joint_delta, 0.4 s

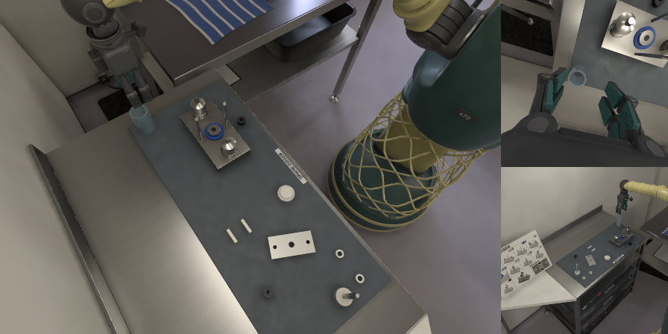R joints 142 32 -6 60 -21 -77 -6, 807 -684 186, 0 0 -100, 25 97 0, 67. Torso joints 524. Camera 995 -165 755, -34 -26 -90, -64 76 2

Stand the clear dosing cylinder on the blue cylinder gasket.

R457520515482490527493500
